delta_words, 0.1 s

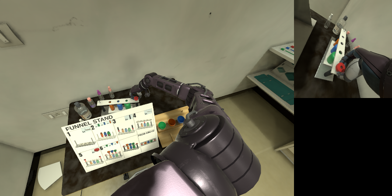R -72 612 470, 1 100 0, -98 1 21, 21, tips 11 23 104, 20 58 105, 5 56 104, -8 34 52, -18 33 48. Base. Head -42 52. Camera 742, 0 79 61, 100 0 0

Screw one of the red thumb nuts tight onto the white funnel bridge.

R left 2 up 1 near 2 cw 27 tipleft 1 close 16t504514496i499494499m499496499r500500499l500500498 E500500
